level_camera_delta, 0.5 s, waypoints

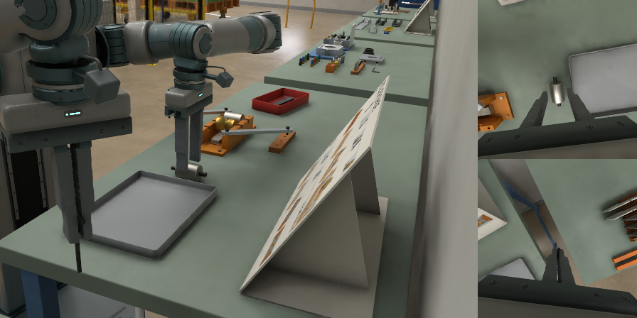R -177 312 495, 0 100 0, -83 0 -56, 4. L -89 422 969, -1 100 0, -37 -1 -93, 50. Base. Camera 467, 2 39 92, 100 -5 0

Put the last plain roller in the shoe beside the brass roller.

R500500500500500500496 L500527500500499499500 B500501500
